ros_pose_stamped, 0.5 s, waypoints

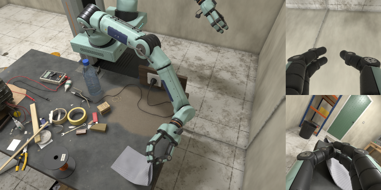R 636 -735 482, -18 -98 -5, -84 12 53, 0, tips 0 -10 177, 15 8 178, -15 7 178. L 737 52 673, 78 -24 -58, 8 96 -28, 34, tips 0 29 177, 15 -27 178, -15 -28 178. Camera 776 -1068 1305, -30 59 -75, 91 41 -4
right_pose: {position: {x: 0.6355, y: -0.7346, z: 0.4821}, orientation: {x: 0.601, y: -0.407, z: 0.279, w: 0.629}}
right_gripper: {position: 0.0000}
right_thumb: {thumb_x: 0.0000, thumb_y: -0.0098, thumb_z: 0.1769}
right_index: {index_x: 0.0152, index_y: 0.0077, index_z: 0.1783}
right_middle: {middle_x: -0.0152, middle_y: 0.0066, middle_z: 0.1785}
left_pose: {position: {x: 0.7366, y: 0.0517, z: 0.6730}, orientation: {x: -0.024, y: 0.887, z: -0.145, w: 0.437}}
left_gripper: {position: 0.0341}
left_thumb: {thumb_x: 0.0000, thumb_y: 0.0289, thumb_z: 0.1767}
left_index: {index_x: 0.0152, index_y: -0.0275, index_z: 0.1779}
left_middle: {middle_x: -0.0152, middle_y: -0.0278, middle_z: 0.1777}

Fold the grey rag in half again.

right_pose: {position: {x: 0.5933, y: -0.7281, z: 0.5001}, orientation: {x: 0.480, y: -0.535, z: 0.422, w: 0.553}}
right_thumb: {thumb_x: 0.0000, thumb_y: 0.0209, thumb_z: 0.1591}
right_index: {index_x: 0.0152, index_y: -0.0162, index_z: 0.1664}
right_middle: {middle_x: -0.0152, middle_y: -0.0180, middle_z: 0.1656}
left_pose: {position: {x: 0.7366, y: 0.0518, z: 0.6727}, orientation: {x: -0.024, y: 0.888, z: -0.145, w: 0.437}}
left_gripper: {position: 0.0340}
left_thumb: {thumb_x: 0.0000, thumb_y: 0.0297, thumb_z: 0.1767}
left_index: {index_x: 0.0152, index_y: -0.0280, index_z: 0.1777}
left_middle: {middle_x: -0.0152, middle_y: -0.0281, middle_z: 0.1778}
